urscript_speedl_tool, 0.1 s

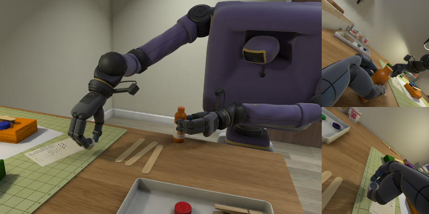R -165 266 543, -1 100 -3, -57 -3 -82, 20, tips 17 22 106, 26 58 107, 7 58 107. L 70 249 641, -99 13 5, 5 0 100, 26, tips 17 -15 106, 26 -57 107, 7 -57 107. Camera 309, 1 30 95, 100 -5 0

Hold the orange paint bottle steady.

speedl(in_tool([-0.046, -0.054, 0.000, -0.01, -0.70, -0.09]), a=5) # right
rq_move(238) # right
set_thumb([0.000, 0.000, 0.000]) # right
set_index([0.000, 0.000, 0.000]) # right
set_middle([0.000, 0.000, 0.000]) # right
speedl(in_tool([0.000, 0.000, 0.000, 0.00, 0.00, 0.00]), a=5) # left
rq_move(220) # left
set_thumb([0.000, 0.000, 0.000]) # left
set_index([0.000, 0.000, 0.000]) # left
set_middle([0.000, 0.000, 0.000]) # left
